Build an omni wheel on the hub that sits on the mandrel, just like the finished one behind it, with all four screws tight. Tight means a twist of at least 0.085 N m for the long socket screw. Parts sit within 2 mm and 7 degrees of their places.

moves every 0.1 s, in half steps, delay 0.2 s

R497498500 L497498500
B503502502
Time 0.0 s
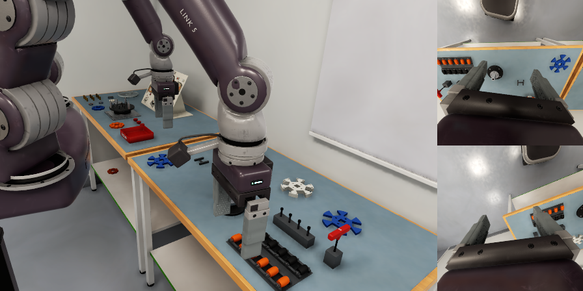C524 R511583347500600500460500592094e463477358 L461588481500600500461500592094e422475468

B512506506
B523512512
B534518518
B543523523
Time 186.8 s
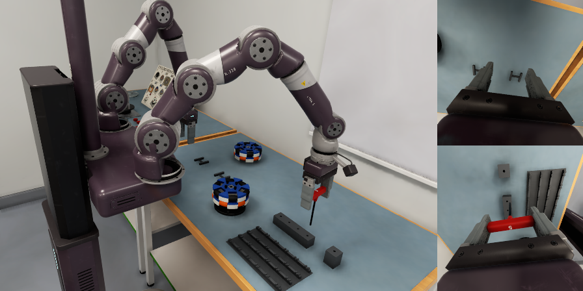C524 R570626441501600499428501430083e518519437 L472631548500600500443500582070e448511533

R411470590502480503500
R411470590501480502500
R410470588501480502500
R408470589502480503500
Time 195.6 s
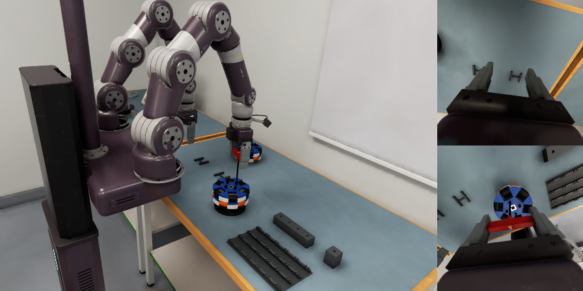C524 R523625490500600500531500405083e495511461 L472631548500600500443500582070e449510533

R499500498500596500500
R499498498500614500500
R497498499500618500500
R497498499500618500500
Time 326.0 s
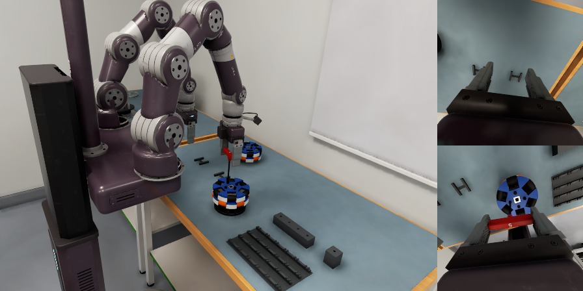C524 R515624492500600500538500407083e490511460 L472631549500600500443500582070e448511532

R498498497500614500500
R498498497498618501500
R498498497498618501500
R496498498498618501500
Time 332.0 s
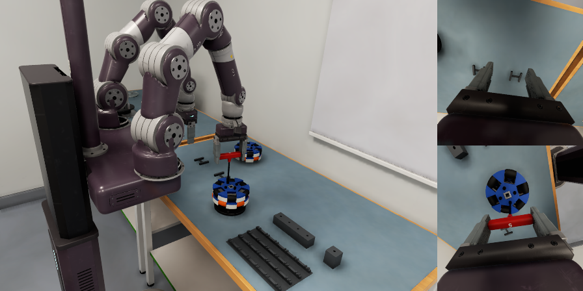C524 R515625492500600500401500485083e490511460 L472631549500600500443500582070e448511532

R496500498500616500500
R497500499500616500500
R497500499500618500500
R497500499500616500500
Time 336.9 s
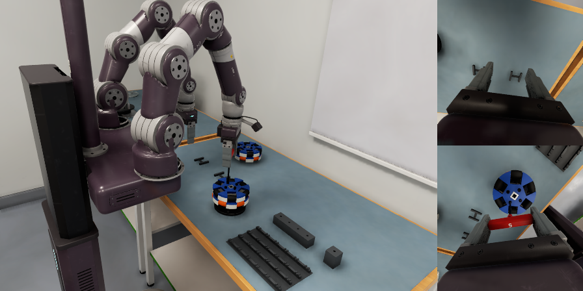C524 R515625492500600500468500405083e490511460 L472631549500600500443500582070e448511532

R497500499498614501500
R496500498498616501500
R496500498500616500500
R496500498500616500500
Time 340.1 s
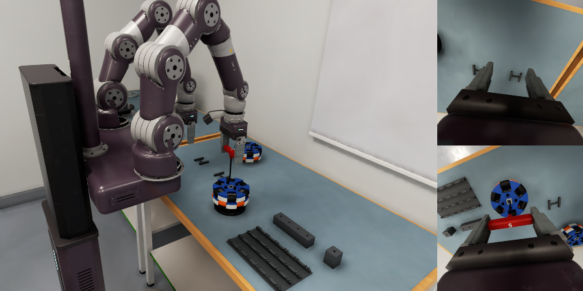C524 R517619486500600501427500568083e488507454 L472631549500600500443500582070e448511532

R503498485499384498500
R504498484499384498500
R504498484500384500500
R503498485500384500500
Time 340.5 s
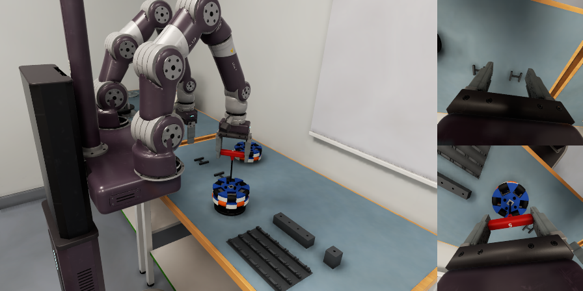C524 R517619483500600500400500499083e488506452 L472631548500600500443500582070e448511532

R504500486500384500500
R502500487500392500500
R500498491500432500500
hold
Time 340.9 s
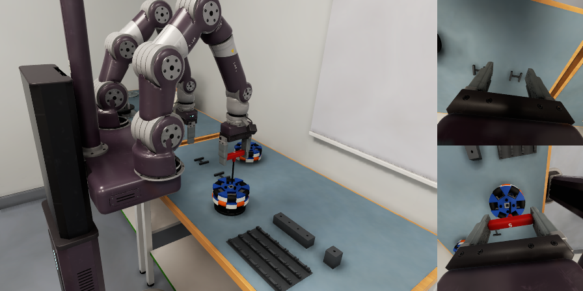C524 R519619480500600500436500424083e488506451 L472631548500600500443500582070e448511532

R499498498500496500500
hold
hold
hold
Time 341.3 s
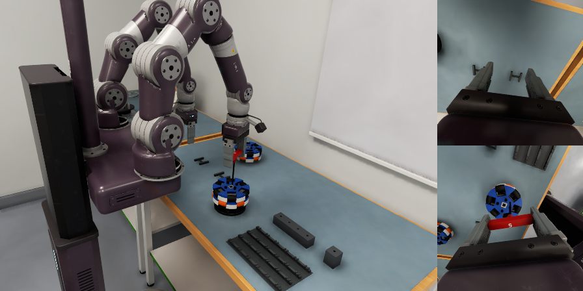C524 R519619480500600500452500412083e488506451 L472631548500600500443500582070e448511532

hold
hold
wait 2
R508506507500498500500
R515514514500496500500
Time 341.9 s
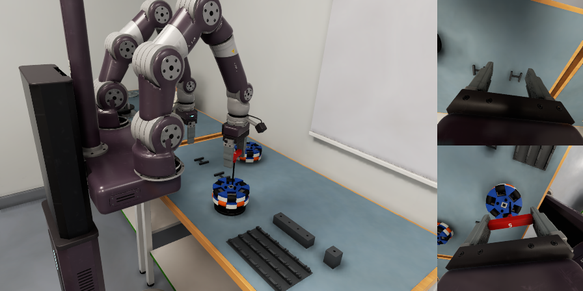C524 R519619480500600500452500412083e488506451 L472631548500600500443500582070e448511532

R513512511
R505508504
R499504498502500499500
R496502498
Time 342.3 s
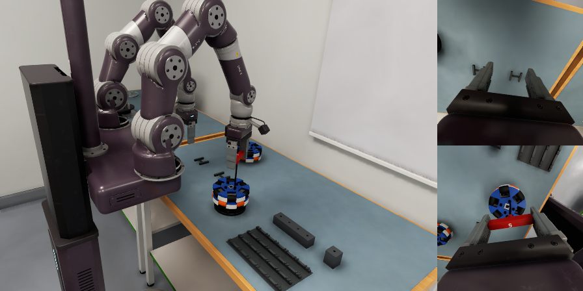C524 R521622482500600500454499411083e491508454 L472631549500600500443500582070e448511532

R497504499
R500506500
R500504500
R499504498500508500500
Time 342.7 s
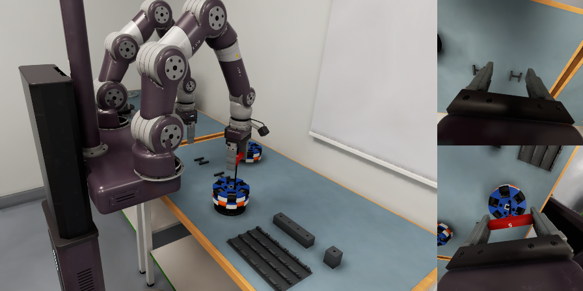C524 R521623482500600500454500411083e492509454 L472631548500600500443500582070e448511532

R496502498500546500500
R496498498500588500500
R496498498500608500500
R497498499498612501500
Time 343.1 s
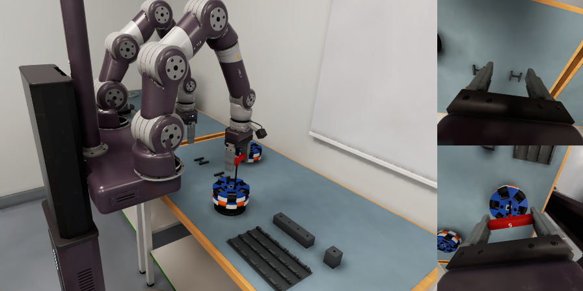C524 R521624482500600501427501431083e492509454 L472631548500600500443500582070e448511532

R497498499498612501500
R497498499498612501500
R496498498500612500500
R497498499500612500500
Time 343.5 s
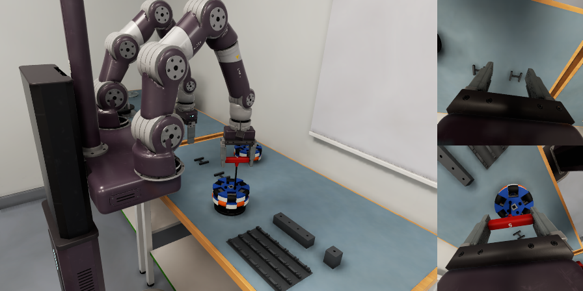C524 R521624482500600500400500508083e492509455 L472631549500600500443500582070e448511532

R497498499500612500500
R497498499500614500500
R497498499500614500500
R497498499501612502500
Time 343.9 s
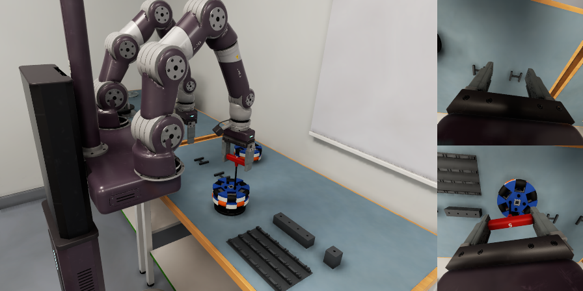C524 R521624482500600500440500580083e492509455 L472631548500600500443500582070e448511532

R499498498500612500500
R498498501500612500500
R498498501500612500500
R499498498500612500500
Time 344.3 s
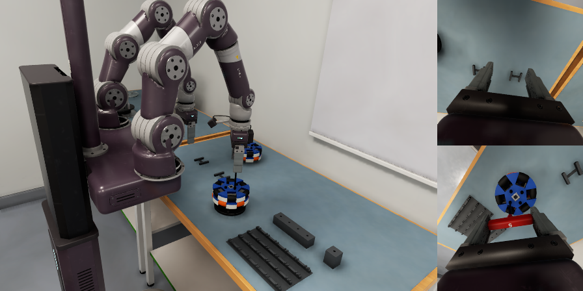C524 R521624482500600500519500598083e492509455 L472631548500600500443500582070e448511532

R499498498500612500500
R499498498500614500500
R499498498500612500500
R499500498500614500500
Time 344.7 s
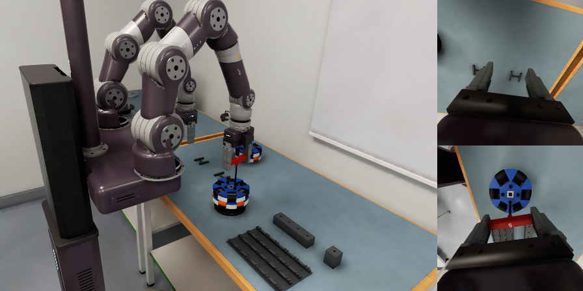C524 R521624482500600500586500552083e492509455 L472631549500600500443500582070e448511532

R499500498500616500500
R499502498498610501500
R499502498498570501500
R499502498500526500500
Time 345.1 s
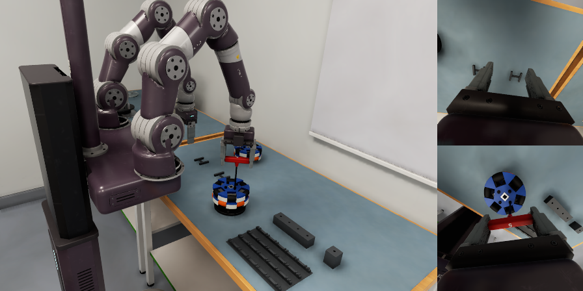C524 R521624482500600501596500471083e493509455 L472631548500600500443500582070e448511532

hold
hold
R497496499500494500500
R497490499500488500500
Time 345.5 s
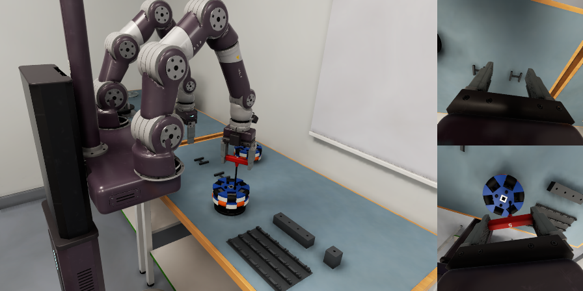C524 R521624482500600501591501459083e493509455 L472631548500600500443500582070e448511532

R497486499500484500500
R497484499500474500500
R497490499500440500500
R499496498500402500500
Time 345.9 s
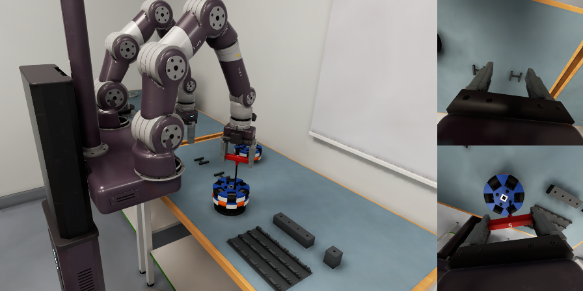C524 R521622483500600500596500471083e491508454 L472631548500600500443500582070e448511532

R499500498500384500500
R497500499500382500500
R496498498501382502500
R496498498501382502500
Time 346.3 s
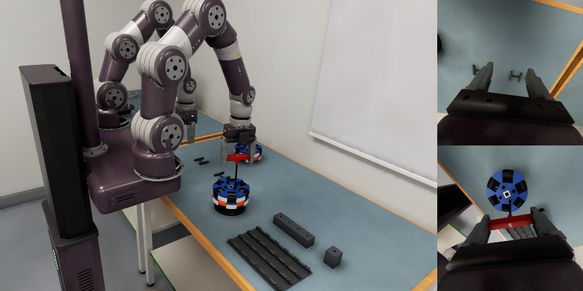C524 R521622483500600500588500548083e491508454 L472631549500600500443500582070e448511532

R496498498502382499500
R499498498502380499500
R499498498500380500500
R498498497500380500500
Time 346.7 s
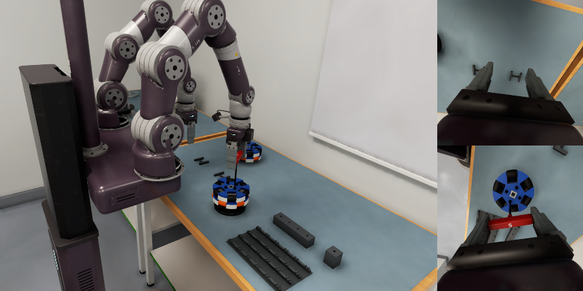C524 R521622482500600500518499598083e491508454 L472631548500600500443500582070e448511532

R498498497500380500500
R498498497500380500500
R499498498500380500500
R499498498500382500500
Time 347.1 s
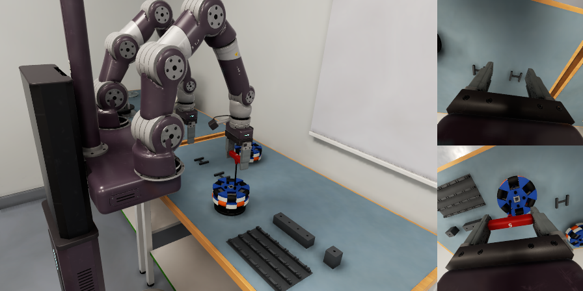C524 R521622482500600500435500576083e491508453 L472631548500600500443500582070e448511532

R501498497500382500500
R501500497500380500500
R499500498500380500500
R500498500500380500500
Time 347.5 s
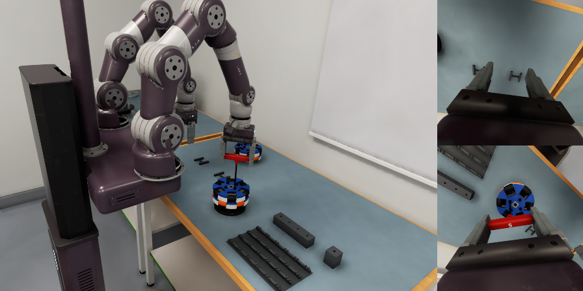C524 R521622482500600500400500497083e491508454 L472631548500600500443500582070e448511532

R500498500502380499500
R499498498502380499500
R499498498500380500500
R500498500500380500500
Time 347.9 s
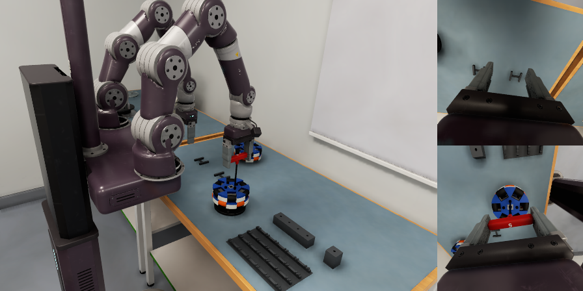C524 R521622482500600500440500420083e491508454 L472631548500600500443500582070e448511532

R498500501500380500500
R498504501502390499500
R499506498503440501500
R499506498501492502500
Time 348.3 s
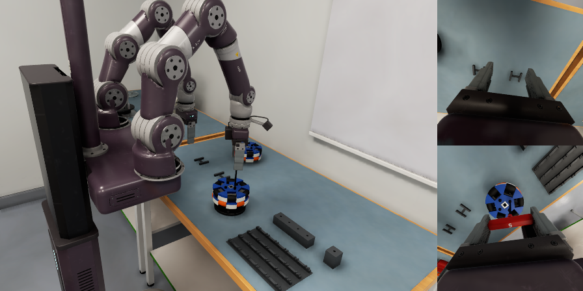C524 R521622482500600500522500402083e491509454 L472631548500600500443500582070e448511532

R499506498500512500500
R499504498499520498500
R499502498500556500500
R498500497500596500500
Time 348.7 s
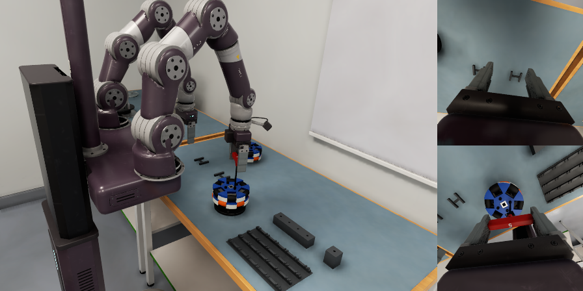C524 R521624482500600500520500402083e492509455 L472631548500600500443500582070e448511532

R498498497500614500500
R496498498498618501500
R497498499498618501500
R496498498498618501500
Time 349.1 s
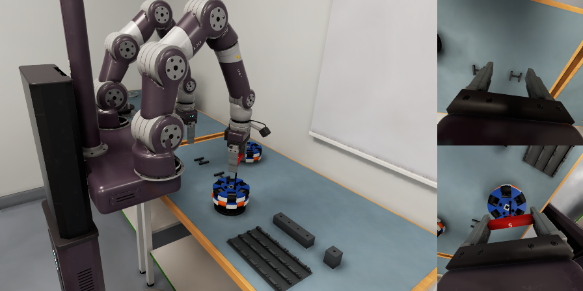C524 R521624482500600501445501416083e492509455 L472631548500600500443500582070e448511532

R496498498498620501500
R496498498498620501500
R497498499498620501500
R497498499500620500500
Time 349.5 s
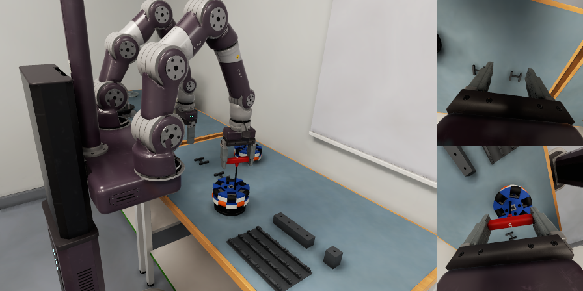C524 R521624482500600500401500490083e492509455 L472631549500600500443500582070e448511532

R497498499500620500500
R497500499500618500500
R497498499500620500500
R497498499500620500500
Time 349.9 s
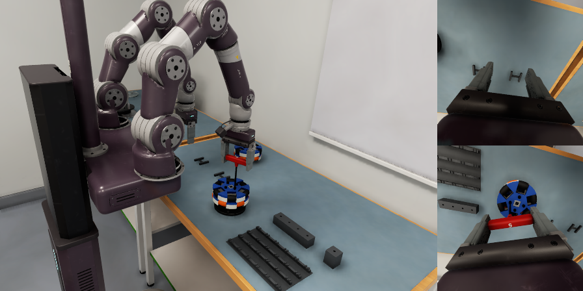C524 R521624482500600500429500571083e492509455 L472631548500600500443500582070e448511532

R497500499500618500500
R497500499500618500500
R499500498500620500500
R500500500500620500500
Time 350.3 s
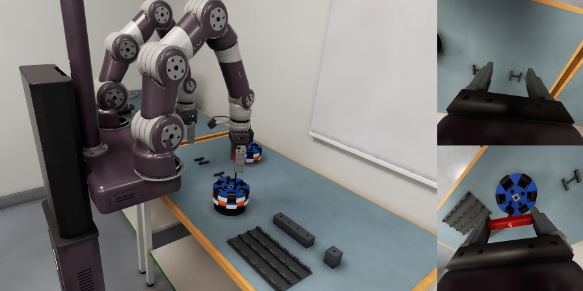C524 R521624482500600500510500599083e492509455 L472631548500600500443500582070e448511532

R500500500500620500500
R499500498500620500500
R499500498500620500500
R499500498500620500500
